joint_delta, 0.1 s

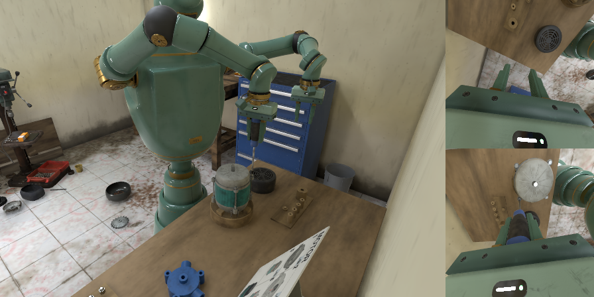R joints 126 -9 -123 84 151 -73 158, 409 77 312, 0 0 -100, -90 -43 0, 29. L joints 128 68 -125 118 129 -98 16, 391 337 312, 0 0 -100, -86 -50 0, 40. Torso joints 412. Base. Camera 971 -457 676, -72 52 -47, 58 82 1

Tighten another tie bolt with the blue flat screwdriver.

R449531565505436436278490 L499500500500499500500500 B500500500
